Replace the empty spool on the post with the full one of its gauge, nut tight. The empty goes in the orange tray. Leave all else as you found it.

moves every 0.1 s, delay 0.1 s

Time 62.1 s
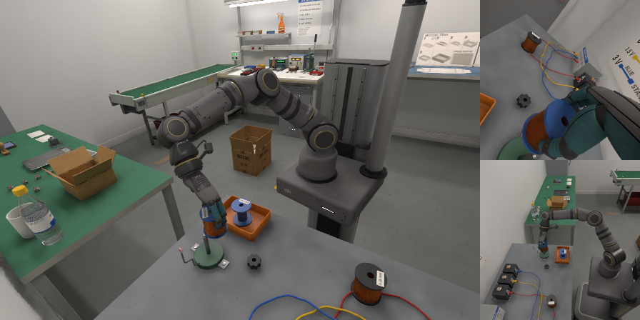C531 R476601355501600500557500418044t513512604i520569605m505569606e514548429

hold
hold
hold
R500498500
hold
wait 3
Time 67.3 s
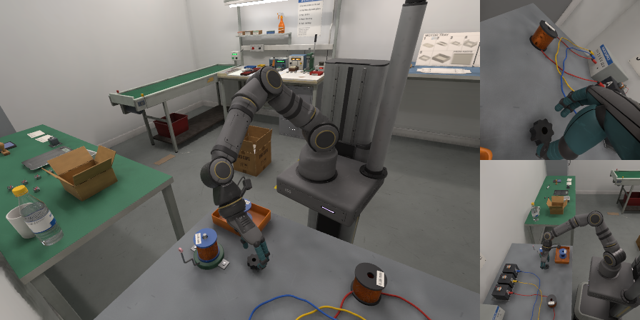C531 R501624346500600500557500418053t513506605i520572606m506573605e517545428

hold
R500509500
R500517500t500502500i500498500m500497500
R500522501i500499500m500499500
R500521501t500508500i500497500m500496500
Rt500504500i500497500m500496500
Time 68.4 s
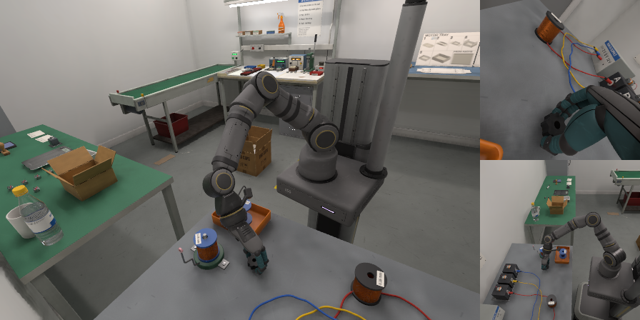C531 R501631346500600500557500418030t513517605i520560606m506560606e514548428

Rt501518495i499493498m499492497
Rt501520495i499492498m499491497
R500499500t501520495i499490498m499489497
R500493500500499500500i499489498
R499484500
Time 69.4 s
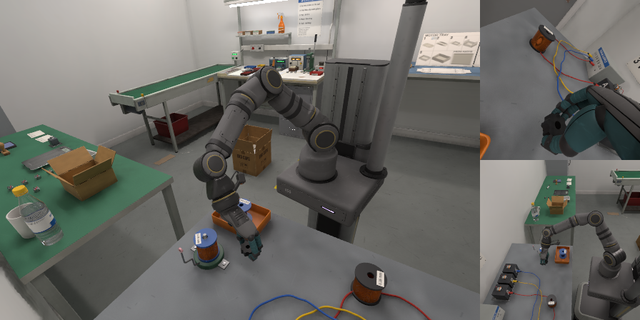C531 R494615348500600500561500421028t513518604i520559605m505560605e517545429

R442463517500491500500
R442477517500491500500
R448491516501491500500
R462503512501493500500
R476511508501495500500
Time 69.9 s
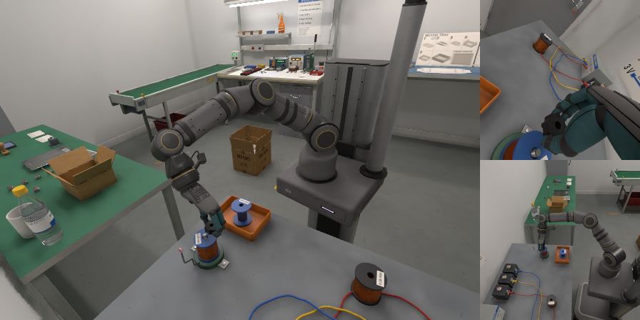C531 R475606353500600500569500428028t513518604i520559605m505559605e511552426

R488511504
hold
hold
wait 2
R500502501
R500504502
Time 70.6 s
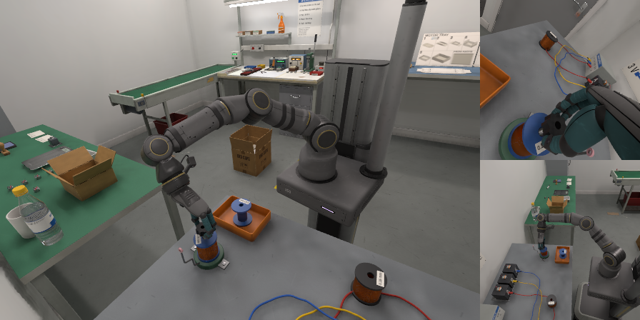C531 R471609355500600500572500430028t513518604i520559605m505560605e508558423

R499506502
R499507501
hold
R500503500
hold
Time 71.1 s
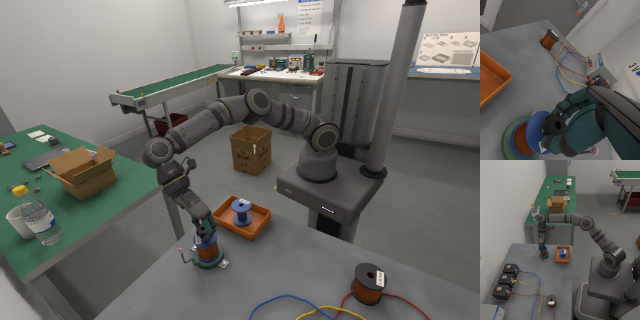C531 R471611355500600500572500430028t513519604i520559606m505560605e508559423

hold
R500500501500508500500
R500500501500517500500
R500500500500529500500
R500500500500540500500
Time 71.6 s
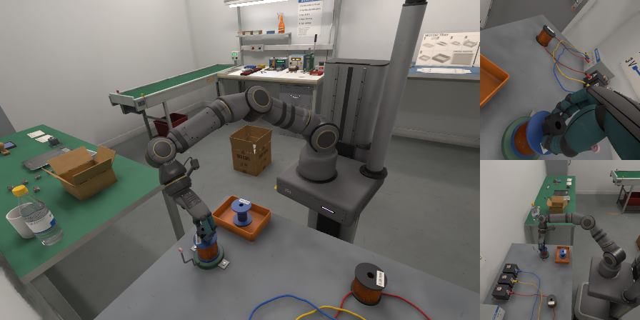C531 R471612355500600500565500424028t512519604i520559606m505560605e508557425

R500500500500553500500
R500500500500564500500
R500501500500571500500
R500501500500574500500
R500501500500570501500
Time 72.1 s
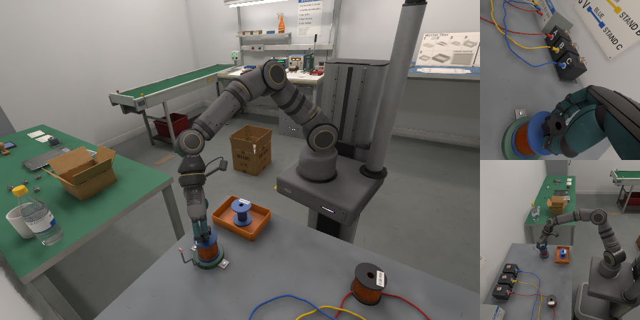C531 R471612355501600501495501400028t512518604i520558605m505560605e520541432

R500501501500565501500
R500501500500561501500
R500500500499558501500t504520495
R500500500499557501500
R500500500500560501500
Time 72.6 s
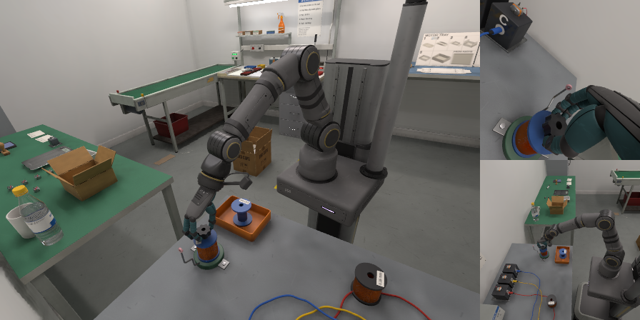C531 R471612355501600500421501439028t511519604i520559605m505560605e540531422

R499500499501566501500
R498500499502571502500
R498500499502575502500e499525451
R499500499502576502500
R499500499502576502500
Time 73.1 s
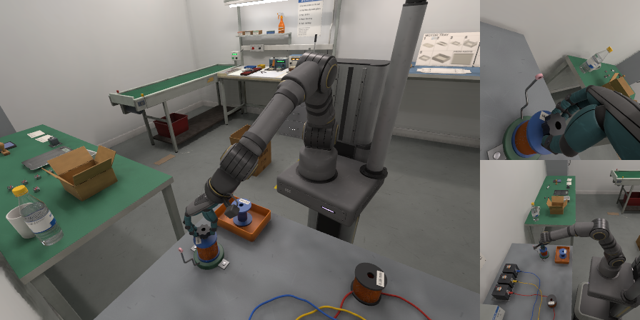C531 R471612355502600499403502523028t513518604i520559605m505560605e547534407

R499500499502572501500
R500500499502565501500
R500500499501549500500
R501500499501529500500
hold
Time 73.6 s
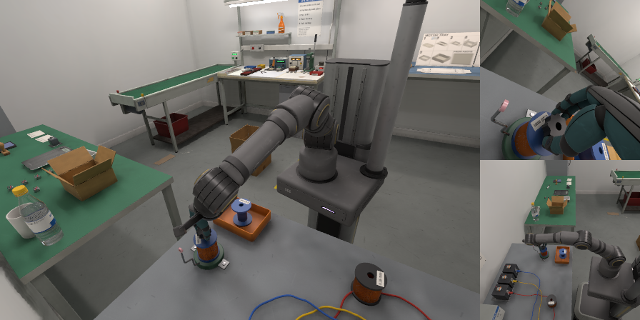C531 R470612355499600499455501589028t511518604i520558605m505560605e539551390

Rt505521494i498491497
hold
hold
R500500499501501499500t504518495i499491498m500490497
R500500499501499499500t501508499i499496499m500496499
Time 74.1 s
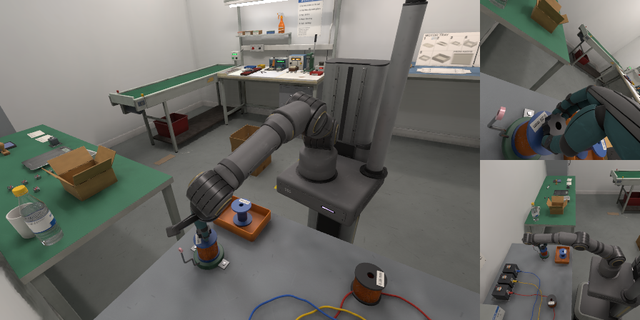C531 R471612355499600499461500592028t512519604i520559605m505560605e537554389

R500500499501484500500t499500500i501500500m501500500
R500500499500465500500t500499500i500501500m500501500
R500500500500446500500t500498500i500501500m500502500
R501500500500434500500t500498500i500502500m500502500
R502499500501428500500t499496500i500504500m500504500
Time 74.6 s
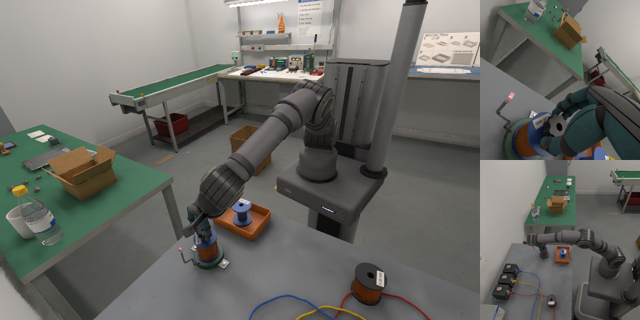C531 R470612355500600499432500574033t513516605i520560605m505562605e541547392

R502499500501425500500t499496500i500505500m500504500
R502499500500424500500t500496500i500504500
R502500500500424500500t500499500
R501499501500429500500m501500500
R500499501500435501500
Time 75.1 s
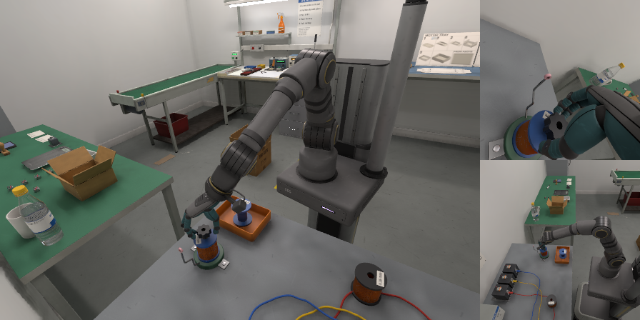C531 R471612355502600500401502484042t512512605i520565605m505566605e547532410

R498498501499440501500
R497498501499442501500
R497498500499442501500
R497497499498438500500e450519537
R498496498497433499500
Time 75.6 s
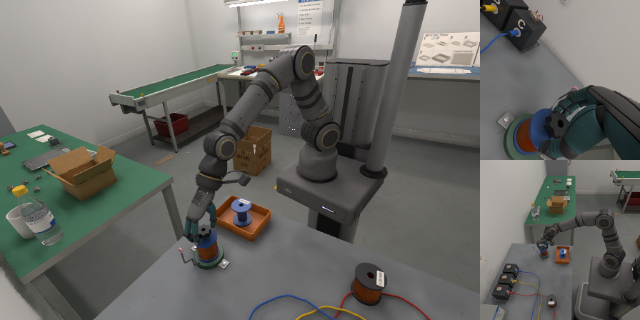C531 R471613355500600503443503418041t512512605i520566605m506566605e537531424

R498495499497428499500
R498495499497425499500
R498496500497428499500
R498498501498434498500t500502500i500499500m500499500
R498500502499450498500t500507500i500493500m500493500
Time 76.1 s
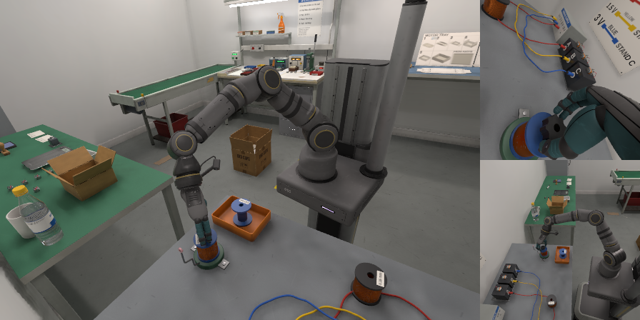C531 R471611354499600501533501406041t512512605i520566605m506566605e517545431

R499501502500469499500t500509500i500492500m500492500
R499501502500497499500t501507499i500497499m500497499
R500500501500524500500t501512497i499497499m499497498
R500500500500548500500t502519495i499493498m499494497
R500500500500563500500
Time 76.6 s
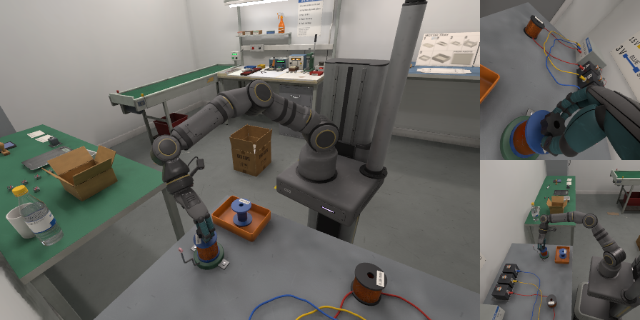C531 R471612355500600500551500414030t512518604i520561605m505560604e510553427

R501500500500571500500t503519495i499490498m500492498
R501500500500574500500t503520495
R500500500500572500500
R500500500499567500500
R500500500499563501500t505520495
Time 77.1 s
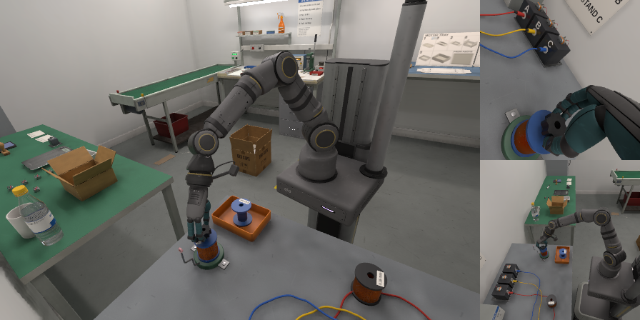C531 R471612355501600502463502407028t510518604i520559605m505559604e528535430

R500500500499559501500
R500499499499557501500
R500499499499559501500
R500499499500565502500
R499499499500571502500
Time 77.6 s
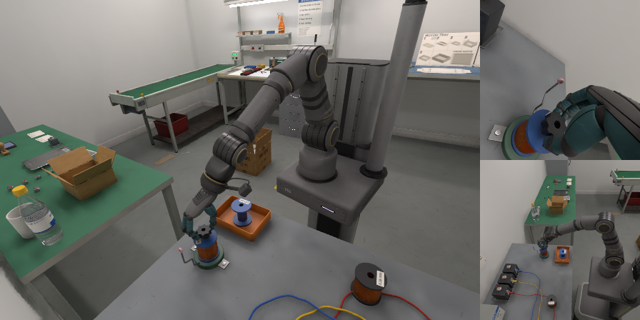C531 R471612355503600500408502461028t511519604i520560605m505559604e544530417

R499499499501575503500
R499499499501576503500
R499499499501576502500
R499499499501573502500t506520495
R499499499501568501500
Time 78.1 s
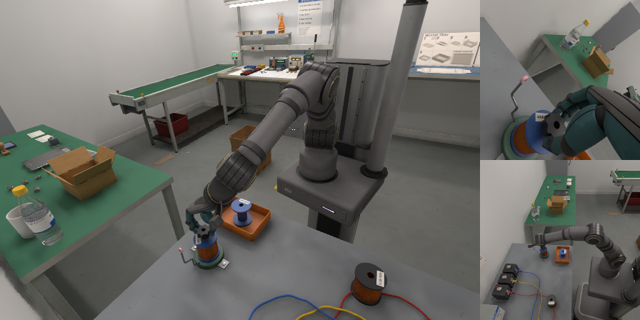C531 R471612355501600499416501555028t510518604i520559605m505559604e546539400

R499500499501556501500
R499500499501537500500
R499500500501512500500t504511498i499495499m500496499
R498499500500484500500t500501500i500499500m500499500
R498499500500460500500t500499500i500501500m500501500e519465522
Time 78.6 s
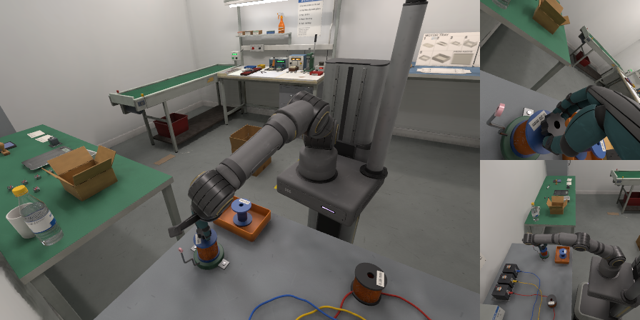C531 R471612355500600500459500591029t511518604i520560605m505559605e538554388

R498499500500441500500t500498500i500502500m500502500
R499500500500431500500t500499500i500502500m500502500
R501500500500426500500t499499500i500503500m500503500
R502500500500425500500t500497499i500504500m500504500
R502500500500424500500m500504500
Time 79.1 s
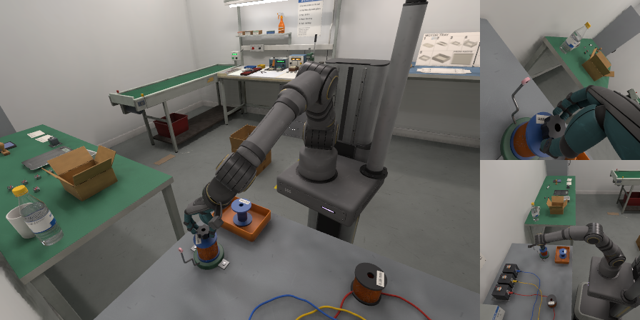C531 R470612355501600500406501535036t511514605i520563605m505562605e546539400

R501500500499427500500t502498500
R500499500499432500500t501500500i500501500
R499498500499438501500
R498498501499442501500
R498498501499443501500
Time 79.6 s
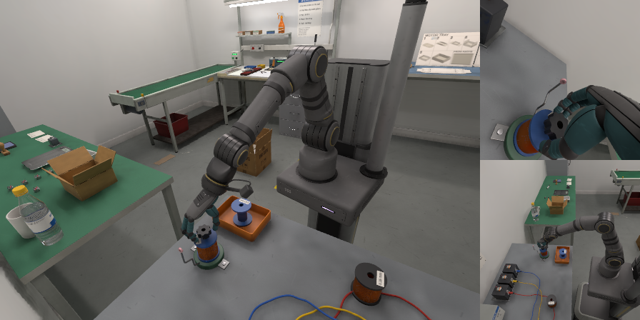C531 R471613355502600502416502446041t512512604i520565605m505566605e544530417

R497498500498441500500t501500500
R498496499497436500500
R498495498497430499500
R498495499497427499500
R498496500497426499500
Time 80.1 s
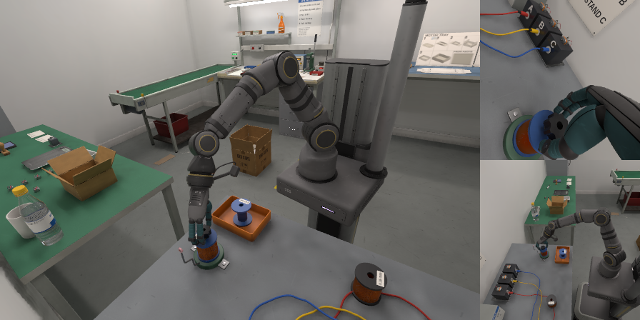C531 R471612355499600502493502400041t513512604i520565605m505566605e524538430

R498498501498431498500
R499500502499439498500t500504500i500497500m500497500
R499501502499458498500t500509500i500491500m500492500
R500501502500479499500t500503500i500499500m500499500
R500500501500509499500t500508499i500497500m500498499
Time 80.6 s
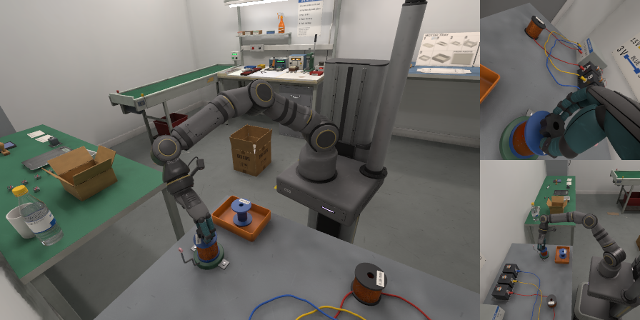C531 R471612355500600500560500420032t513516604i520561605m505561605e511553426

R500500500500534500500t501514497i499495499m500496498
R500499500500555500500t501519495i499492498m500493497
R500500500500566500500m500494499
R501500500500573500500t503520495i499491498m500493499
R500500500500574500500
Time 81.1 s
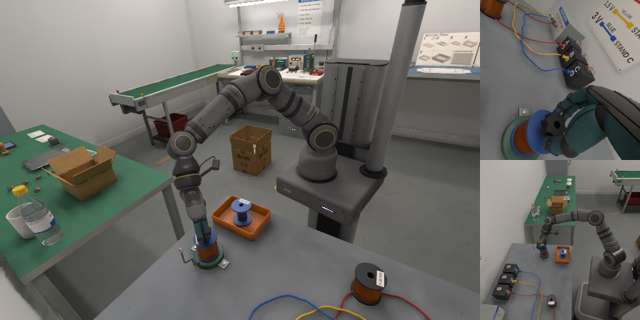C531 R471612355500600501513501401028t511518604i519560605m505559604e517544431

R500500500499571501500
R500500500499566501500t505520495
R500500500499561501500
R500499499499558501500
R500499499499557501500
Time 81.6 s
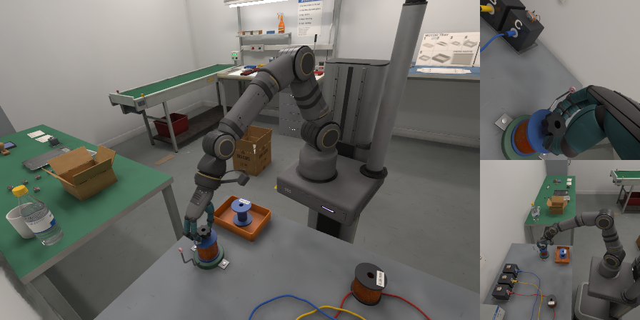C531 R471612355501600502425502434028t511519604i520560605m505559604e540531421

R500499499499561501500
R499499499499567502500
R499499499500573502500
R498499499501576503500e500527451
R498499499501577503500
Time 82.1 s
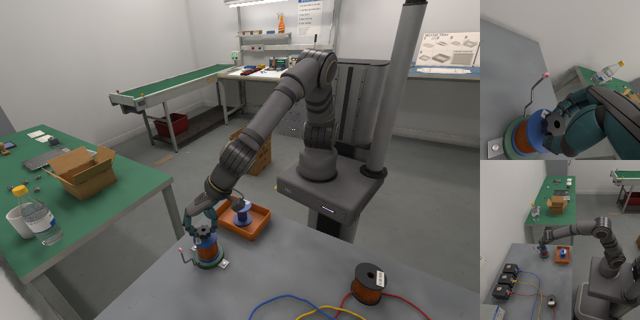C531 R471612355502600500400502505028t511519604i520560605m505559604e547532409

R498499499501576502500t506519495m500493498
R499499499501572502500
R499500499501565501500
R499500499501547501500
R499500500500528500500
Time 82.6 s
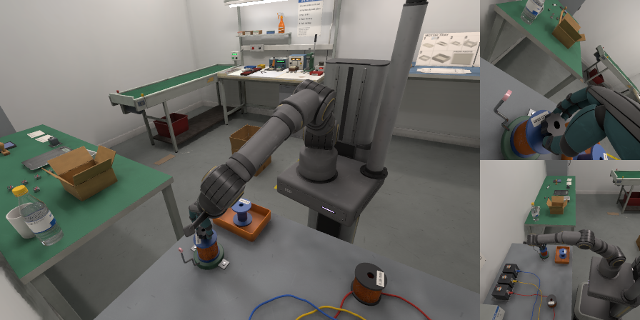C531 R471612355500600500446500584028t511519604i519560605m505559605e542548391

hold
hold
hold
hold
R499500500500500500500
hold
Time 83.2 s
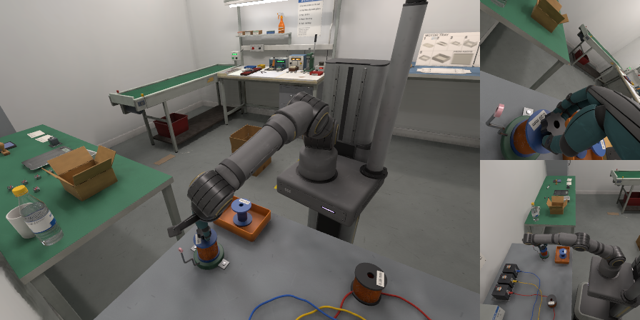C531 R471612355500600500461500592028t512519604i519560605m505559605e538554388

hold
hold
R498500500500501500500t504514497i499493499m500494498
R497500500500499500500t501504500i500498500m500498500
R497499500500485500500t500499500i500501500m500501500
R497499500500466500500t500499500i500501500m500502500
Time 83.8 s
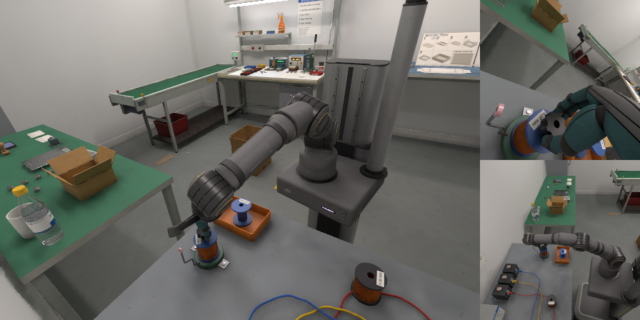C531 R471612355500600500461500592029t512518604i519561605m505559605e538554388

R498500500500447501500t500499500i500502500m500502500
R499500500500435500500t501498500i500503500m500502500
R500500501500429500500t500496500i500504500m500504500
R501500501500426500500t500496500
R501500500499425500500
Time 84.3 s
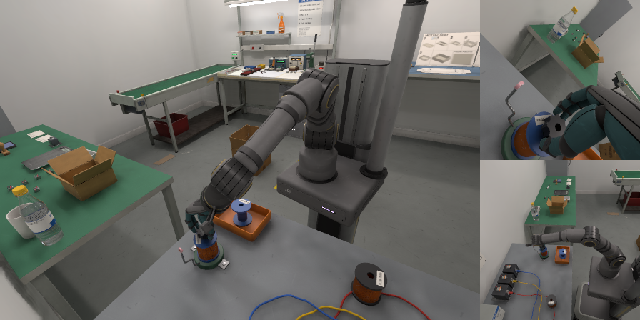C531 R470612355501600500410501543038t513513605i519565605m505564605e547537401

R502500500499426500500t500499500m500502500
R501499500499431500500
R500498500499436501500t500501500
R498498500499441501500
R497498500499443501500
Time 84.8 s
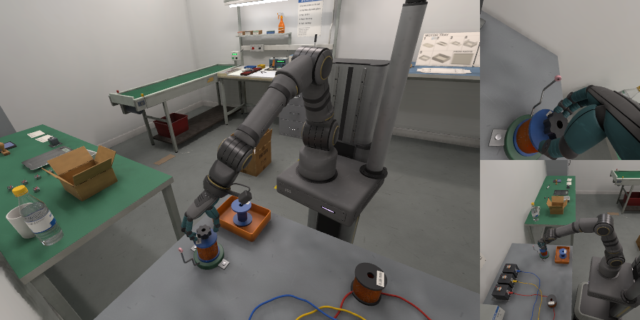C531 R471613355502600501409502459041t512512605i519566605m505566605e545531415

R497498500499443501500
R498497500498439500500
R499496499497433499500
R499495499497429499500
R498495499497426498500
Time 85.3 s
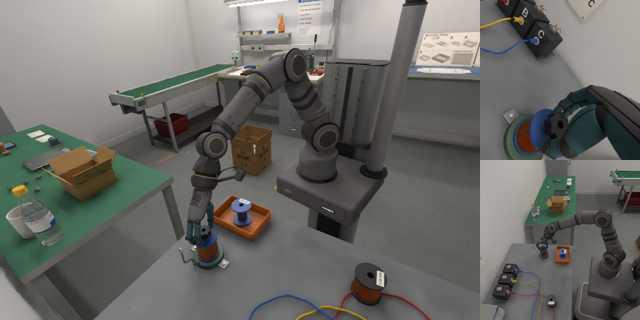C531 R471613355500600503474503404041t513513605i519566605m505566605e526537429

R498497500497429498500
R498499501498435498500t500501500i501499500m500499500
R499500502499451499500t500507500i501494500m500494500
R499500502499470499500t500511500i500490500m500489500
R499500502500498499500t500505499i500498500m500498500
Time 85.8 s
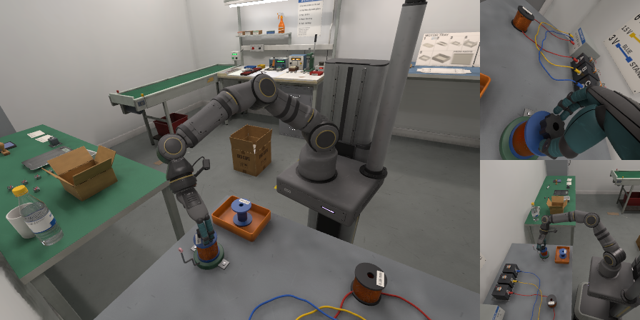C531 R471612354499600500552501414038t513514605i520564605m505565605e512551427

R500500500500524499500t500510498i499498499m500499499
R500500500500547500500t501517495i499495498m500497498
R500500500500562500500t502519495i499492498m500494498
R501499500500570500500t503520495i499490498m500492498
R501500500500574500500t504520495i499490498
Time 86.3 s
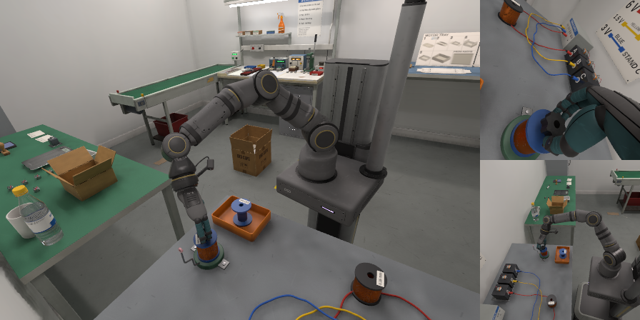C531 R470612355500600501527501404028t511519604i520560605m505559604e516545430

R501500500500572500500t505520495
R500500500499567501500
R500500500499562501500
R501499500499558501500t507520494
R501499499499557501500
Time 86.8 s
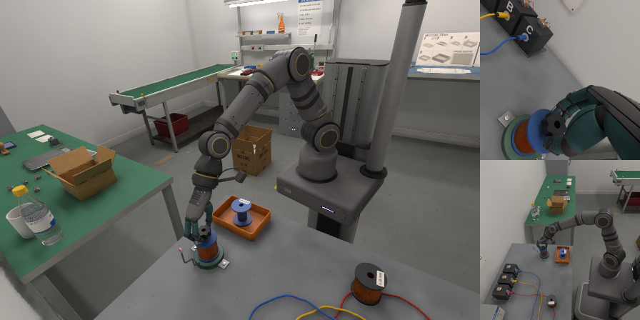C531 R471612355501600502439502420028t510519604i520560605m505559604e537532424

R500499499499559501500
R500499498499564502500
R499499498500570502500
R498499498501574503500
R498499498501575503500
